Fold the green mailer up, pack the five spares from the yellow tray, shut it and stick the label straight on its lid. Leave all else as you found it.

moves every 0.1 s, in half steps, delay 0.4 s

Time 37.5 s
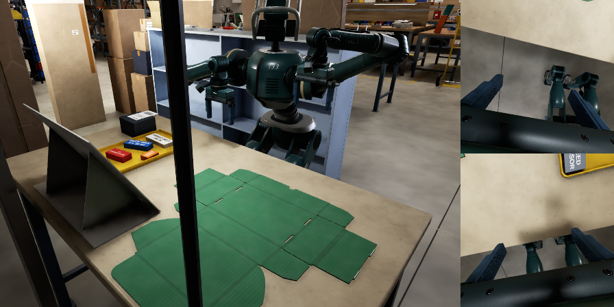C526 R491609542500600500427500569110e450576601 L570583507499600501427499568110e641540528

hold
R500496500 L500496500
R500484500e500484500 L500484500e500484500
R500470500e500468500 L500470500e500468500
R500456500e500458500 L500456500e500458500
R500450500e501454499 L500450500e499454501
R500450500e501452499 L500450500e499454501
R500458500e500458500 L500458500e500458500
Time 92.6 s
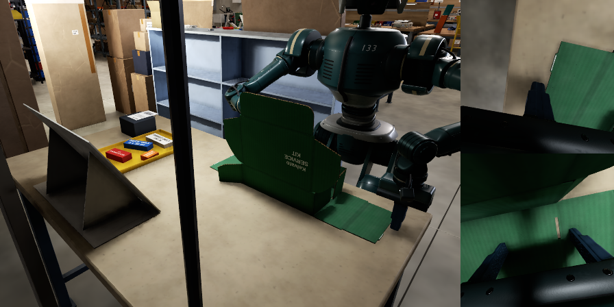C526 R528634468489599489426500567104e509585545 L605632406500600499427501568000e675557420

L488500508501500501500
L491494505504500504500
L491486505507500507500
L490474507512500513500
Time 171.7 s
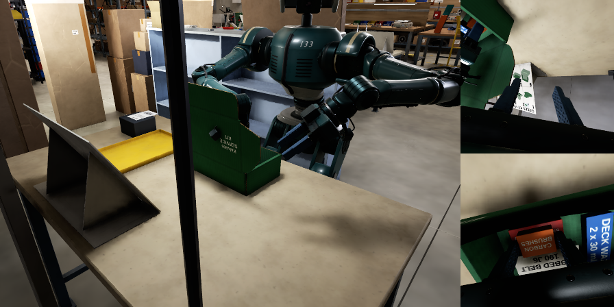C526 R507626472500600500428500569062e478567542 L533585423424565502502505400054e644553450

R483420549500528500500
R461440567501544499489
R439466579501552499500
R425488587501558499492e439510590
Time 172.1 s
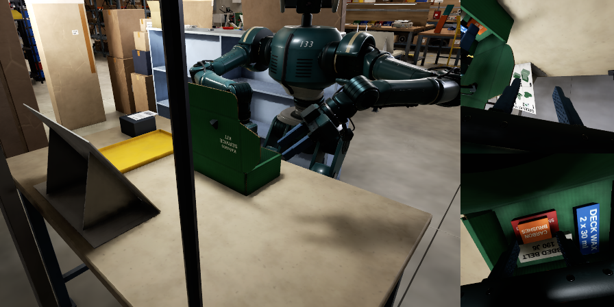C526 R508613476500600499431500573061e474561543 L533585423424565502502505400054e644553450

R419500592501560499500e444516599
R416502592503560500492
R418504591503558500500
R418504591501558499491
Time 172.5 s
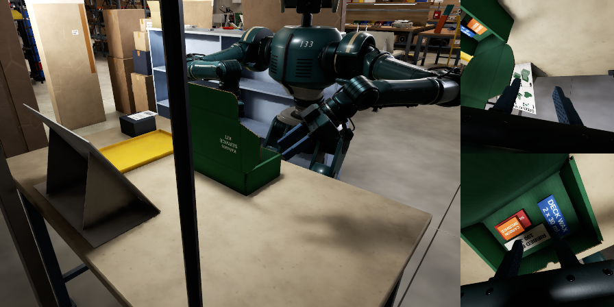C526 R494604494500600499468501595042e462559559 L533585423424565502502505400054e644554450

R419506589500560500500
R421508588500558500492
R419516587501558499500
R422526581501558499492
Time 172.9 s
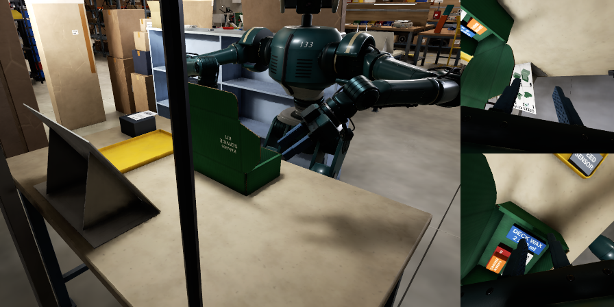C526 R476604514500600500512500599025e453561582 L533585423424565502502505400054e644554450

R434548564500552500500
R447564549501546501491
R467558529501530501500
R481542512500516500500
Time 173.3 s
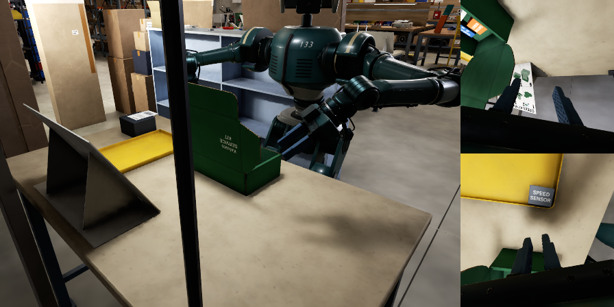C526 R458609533501600500554500584008e451561605 L533585423424565502502505400054e644554450

R493522504
hold
hold
hold
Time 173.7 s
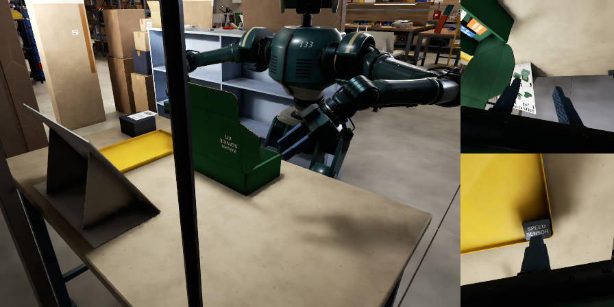C526 R452620538501600500569500572000e453563613 L533585423424565502502505400054e644554450

R500508497
R500518497
R503528497
R503532497
R501530499
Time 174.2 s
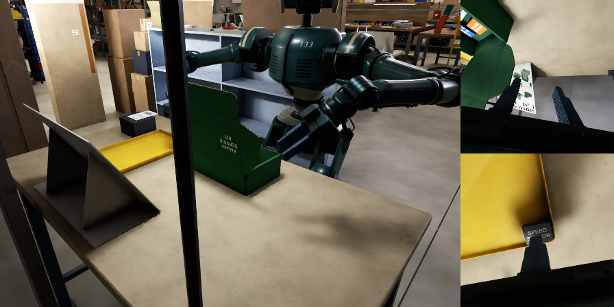C526 R452621538500600500569500572000e453564613 L533585423424565502502505400054e644554450

R500522500
R496512498
R490508495
R483508491
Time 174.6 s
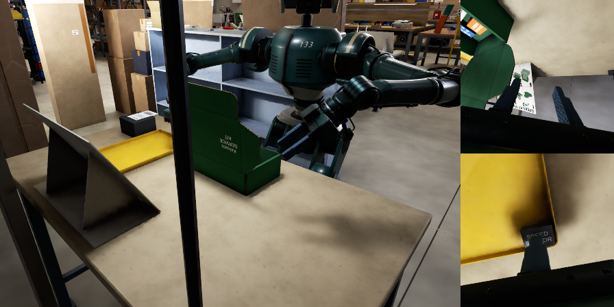C526 R452628538500600500569500572000e453566612 L533585423424565502502505400054e644554450

R479508489
R479508489
R480506491500500500514
R486502494500500500509
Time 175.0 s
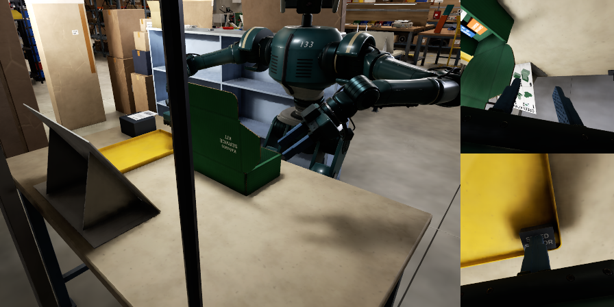C526 R450629536500600500569500572000e453567611 L533585423424565502502505400054e644554450

R492496497500500500522
R499488501
R501484501500500500528
R501486501
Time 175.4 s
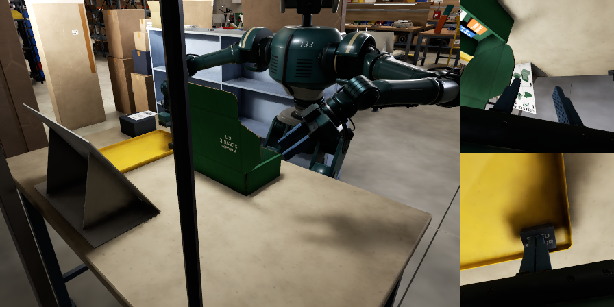C526 R447629534500600500569500572008e453567609 L533585423424565502502505400054e644554450

R500488500500500500525
R500488500
R500488500500502500523
R500488500
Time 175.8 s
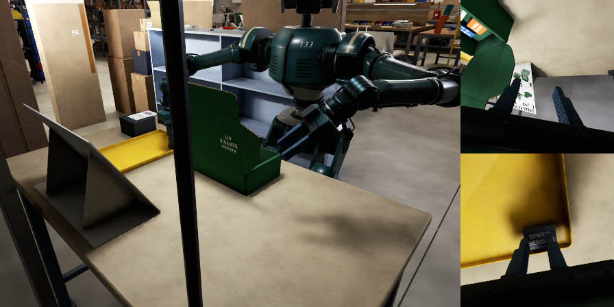C526 R446626534500600500569500572041e453566609 L533585423424565502502505400054e644554450

R500490500500500500514
R500490500
R500490500
R500492500
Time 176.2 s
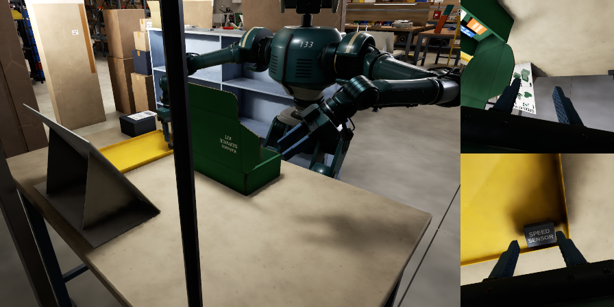C526 R446623534500600500570500571073e452565609 L533585423424565502502505400054e644554450

R500496500
hold
hold
R503508500
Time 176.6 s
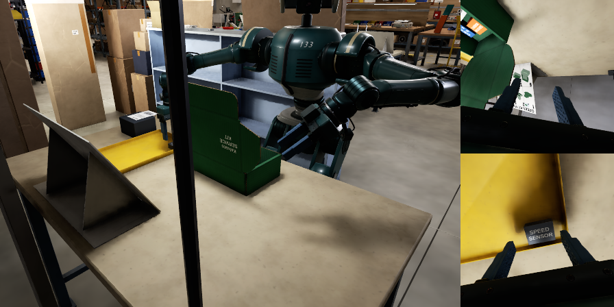C526 R446621534500600500570500572075e452564609 L533585423424565502502505400054e644554450

R503518500
R503532500500502500500
R503540500500502500496
R501538501
R501532501
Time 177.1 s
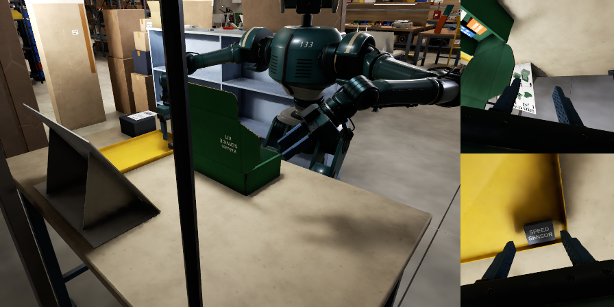C526 R447623535500600500570500572075e452565609 L533585423424565502502505400054e644554450

R500518500
R500508500
hold
R500500500
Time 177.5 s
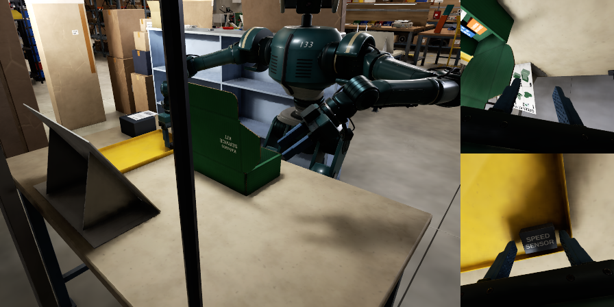C526 R447631535501600500570499571071e453568609 L533585423424565502502505400054e644554450

R500500500500502500485
hold
hold
hold
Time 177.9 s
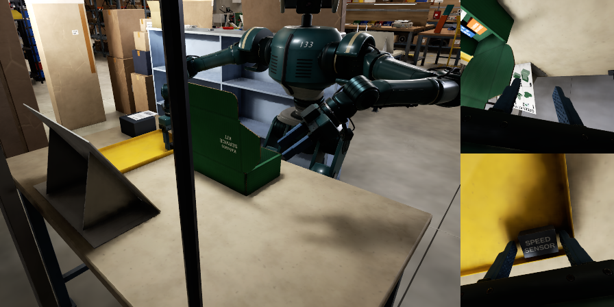C526 R447632535500600500570500571071e453568609 L533585423424565502502505400054e644554450

R500498500500500500487
hold
hold
hold
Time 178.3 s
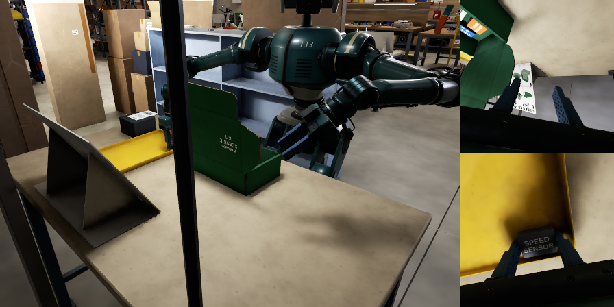C526 R447632535500600500571500570056e453568609 L533585423424565502502505400054e644554450

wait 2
R500490500
R500474500
R501444499500506500500
R507418496500516500500e493468498
R525406482500532500500
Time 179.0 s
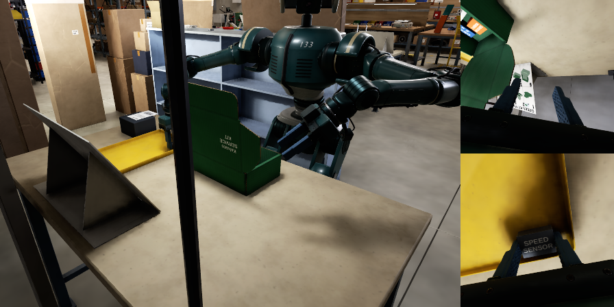C526 R447632535500600500571499570053e453568609 L533585423424565502502505400054e644554450

R546410468500548500500
R571436450500556500500
R588460436500560500500
R597484431501560499500
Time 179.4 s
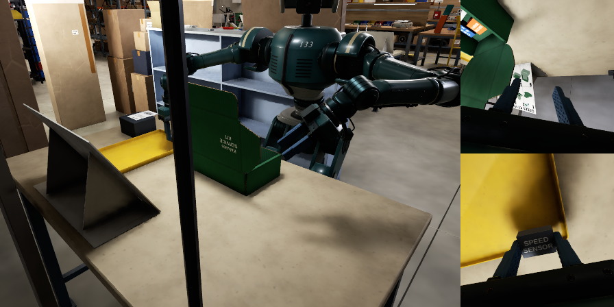C526 R450615533500600500580500560053e452562608 L533585423424565502502505400054e644553450

R601494427499562499500
R600498425499562499500
R601498427499562499500e522488400
R601498427500562500500e529482399
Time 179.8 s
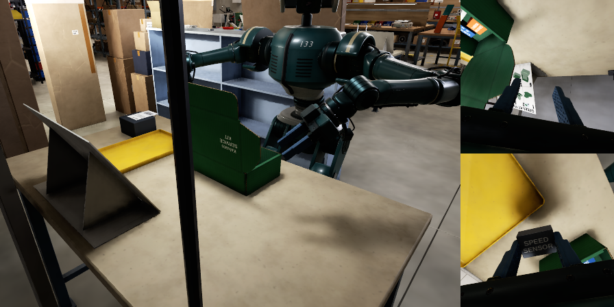C526 R468605520500600500598500520053e451563592 L533585423424565502502505400054e644553450

R601498427500562500500e541496398
R603502425499562499500e553504398
R600510428499558499500e554488408
R584530438499548499500e550494428
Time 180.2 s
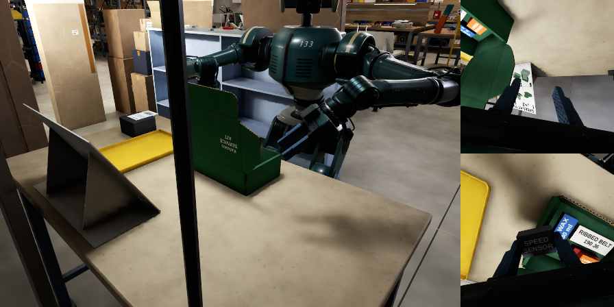C526 R487604506500600500598500480053e457562570 L533585423424565502502505400054e644553450

R564550448499534499500
R538568467499518499500
R513570485
R502558493499502499500
